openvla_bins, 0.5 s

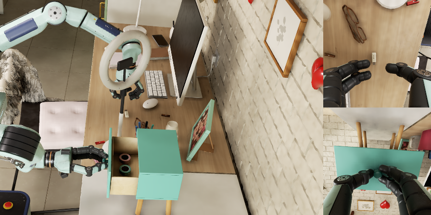R -225 206 1663, 99 6 13, -7 -59 80, 11, tips 0 -19 176, 15 14 178, -15 14 178. L -174 -48 2131, -13 80 58, -96 3 -26, 35, tips 0 32 161, 15 -25 160, -15 -25 160. Camera 2082, 13 -80 -58

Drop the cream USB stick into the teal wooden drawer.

128 128 128 128 128 128 0 128 128 128 128 128 128 128 128 128 129 153 149 127 141 137 53 128 128 128 128 128 128 128 128 128
